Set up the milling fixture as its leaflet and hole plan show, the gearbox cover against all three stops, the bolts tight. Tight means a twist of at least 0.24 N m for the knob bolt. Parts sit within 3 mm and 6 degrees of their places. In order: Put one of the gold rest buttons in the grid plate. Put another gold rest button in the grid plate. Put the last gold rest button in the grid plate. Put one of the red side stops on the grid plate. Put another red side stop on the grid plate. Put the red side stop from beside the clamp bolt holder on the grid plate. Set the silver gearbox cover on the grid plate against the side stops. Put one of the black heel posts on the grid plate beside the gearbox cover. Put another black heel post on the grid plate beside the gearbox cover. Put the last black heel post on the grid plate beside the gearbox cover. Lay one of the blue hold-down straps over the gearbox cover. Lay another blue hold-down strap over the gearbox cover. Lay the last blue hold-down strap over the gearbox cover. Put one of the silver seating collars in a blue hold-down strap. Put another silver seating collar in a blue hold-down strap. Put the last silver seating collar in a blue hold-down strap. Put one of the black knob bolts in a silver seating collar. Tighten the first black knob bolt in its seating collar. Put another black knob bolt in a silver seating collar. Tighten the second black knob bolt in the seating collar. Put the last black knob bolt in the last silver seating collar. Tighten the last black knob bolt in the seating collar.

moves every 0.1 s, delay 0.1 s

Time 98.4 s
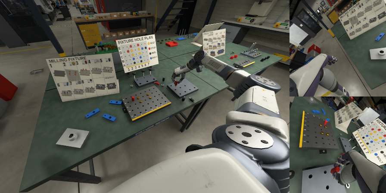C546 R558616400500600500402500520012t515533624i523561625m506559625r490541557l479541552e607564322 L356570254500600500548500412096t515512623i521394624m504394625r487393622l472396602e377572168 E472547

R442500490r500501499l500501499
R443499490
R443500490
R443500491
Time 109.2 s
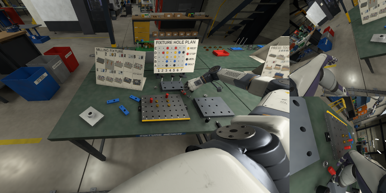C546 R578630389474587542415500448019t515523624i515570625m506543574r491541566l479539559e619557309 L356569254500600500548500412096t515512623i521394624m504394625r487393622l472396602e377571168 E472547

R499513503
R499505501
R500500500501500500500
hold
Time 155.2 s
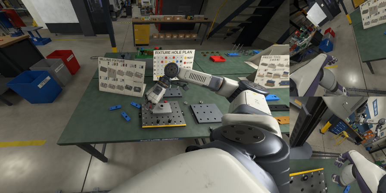C546 R509609333477597503443489418028t515525624i524569626m506569625r490540566l479539560e605571323 L356569254500600500548500412096t515512623i521394624m504394625r487393622l472396602e377571168 E472547

R483489501503494513500e490528498
R485488502503495515500e489529496
R487487503503496516500e490533492
R491488505503498516500e491534489
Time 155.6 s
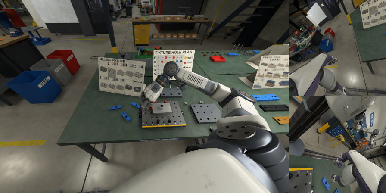C546 R501604334457590505453482413028t515525624i524569626m506569625r490540566l479539560e600584321 L356569254500600500548500412096t515512623i521394624m504394625r487393622l472396602e377572168 E472547

R496489507503500516500e491536485
R501491509503502515500e493536481
R507492511503504515500e494536476
R513495513503506515500e495535472
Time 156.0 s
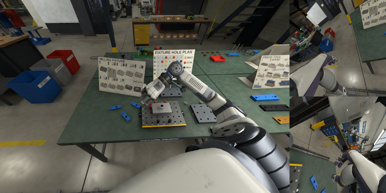C546 R500599337442581508456477413028t515525624i524569626m506569625r490540566l479539560e598594317 L356569254500600500548500412096t515512623i521394624m504394625r487393622l472396602e377571168 E472547

R520498514503508514500e497534467
R526502515503510513500e498532464
R534506515503512512500e499530460
R541510514503514510500e500527456
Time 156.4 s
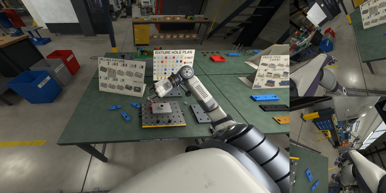C546 R507599343429568518452471417028t515526624i524569626m506569625r490540566l479539560e597608305 L356569254500600500548500412096t515512623i521394624m504394625r487393622l472396602e377572168 E472547

R547513512503516508500e501523453
R553516508502517505500e502519451
R559519504502518503500e503516449
R562520499502518501500
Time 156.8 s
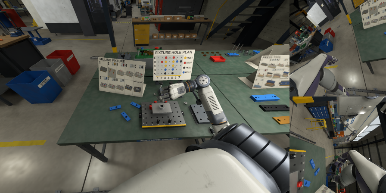C546 R529605348429559537436467430028t515526624i524569626m506569625r490540566l479539560e598619282 L356570254500600500548500412096t515512623i521394624m504394625r487393622l472396602e377572168 E472547

R565521495502519500500
R568521489501519498500
R570520483501519495500
R569517478500518493500
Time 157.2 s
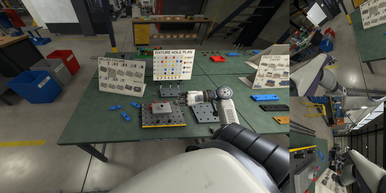C546 R552611346439559553423469445028t515526624i524569626m506569625r490540566l479539560e599621266 L356569254500600500548500412096t515512623i521394624m504394625r487393622l472396602e377572168 E472547

R567515474500517492500
R564512471500516492500
R561509469500515491500e501489457
R557505467499514491500e502486460
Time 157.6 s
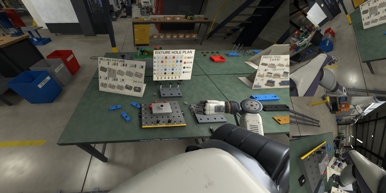C546 R578617337458563565410478464028t515526624i524569626m506569625r490540566l479539560e600619248 L356569254500600500548500412096t515512623i521394624m504394625r487393622l472396602e377572168 E472547

R551501467499513490500e502485463
R546499467499512491500
R541497469499510491500
R535496472498508492500
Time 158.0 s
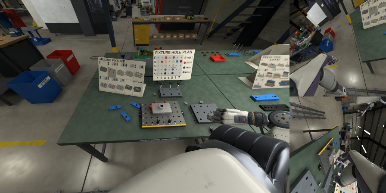C546 R599618325478568570403489480028t515526624i524569626m506569625r490540566l479539560e600614234 L356569254500600500548500412096t515512623i521394624m504394625r487393622l472396602e377572168 E472547

R529496476498507493500
R524496479499506494500
R519496483499505495500e499491485
R513497488499503496500e500492489
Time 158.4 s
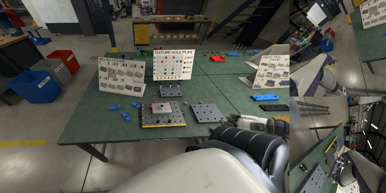C546 R610616316490570571401497489028t515526624i524569626m506569625r490540566l479539560e600610226 L356569254500600500548500412096t515512623i521394624m504394625r487393622l472396602e377571168 E472547

R507498494e501495494
Re500499497
hold
R500500500
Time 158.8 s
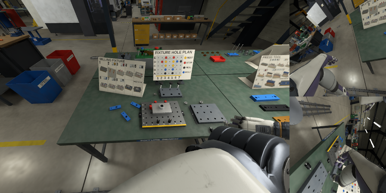C546 R613615313493571570400500491028t515526624i524569626m506569625r490540566l479539560e600608223 L356569254500600500548500412096t515512623i521394624m504394625r487393622l472396602e377571168 E472547

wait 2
Rt500498500i500502500m500499500
Rt499490502i498512502m499490494
Rt499477502i495525502m499476474
Rt500471500i495531499m499477460
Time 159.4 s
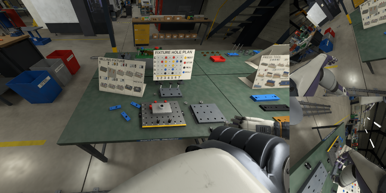C546 R613615313493571570400500491034t515520625i523576627m506563622r490540566l479539560e600608223 L356569254500600500548500412096t515512623i521394624m504394625r487393622l472396602e377571168 E472547

Rt500472497i493525496m501487463
Rm501496477
Rm501499490
Rm500499494
